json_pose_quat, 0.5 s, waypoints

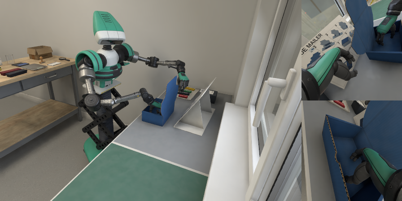R 533 -69 17, 1 0 -100, 65 76 0, 61, tips 14 7 124, 24 84 125, 6 83 124, -10 40 65, -22 39 58. L 602 190 143, 1 -22 -97, -69 71 -17, 29, tips 15 -25 124, 24 -69 126, 7 -69 125, -10 -40 66, -21 -39 60. Base. Camera 1042 -1139 710, -42 80 -44, 88 48 3
{"right": {"position": [0.533, -0.069, 0.017], "rotation": [0.004, 0.344, 0.939, 0.001], "gripper": 0.061, "thumb": [0.014, 0.007, 0.124], "index": [0.024, 0.084, 0.125], "middle": [0.006, 0.083, 0.124], "ring": [-0.010, 0.040, 0.065], "little": [-0.022, 0.039, 0.058]}, "left": {"position": [0.602, 0.190, 0.143], "rotation": [0.035, 0.367, -0.924, 0.106], "gripper": 0.029, "thumb": [0.015, -0.025, 0.124], "index": [0.024, -0.069, 0.126], "middle": [0.007, -0.069, 0.125], "ring": [-0.010, -0.040, 0.066], "little": [-0.021, -0.039, 0.060]}, "base": [0.000, 0.000, 0.000]}

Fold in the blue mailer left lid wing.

{"right": {"position": [0.531, -0.071, -0.001], "rotation": [0.001, 0.343, 0.939, -0.001], "gripper": 0.060, "thumb": [0.015, 0.010, 0.125], "middle": [0.006, 0.083, 0.125], "little": [-0.021, 0.040, 0.058]}, "left": {"position": [0.569, 0.135, 0.135], "rotation": [-0.029, 0.417, -0.892, 0.174], "thumb": [0.015, -0.025, 0.125], "ring": [-0.010, -0.041, 0.066], "little": [-0.022, -0.039, 0.060]}}
